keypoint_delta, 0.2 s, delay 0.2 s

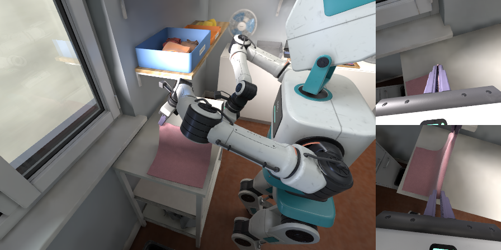R 94 592 615, -43 90 8, 19 0 98, 12. L -143 590 693, -45 87 23, 45 0 89, 5. Base. Camera 1545, -2 66 75, 100 2 0

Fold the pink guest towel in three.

R495508485503501507500500497 L498510485498499497503500505 B500500500
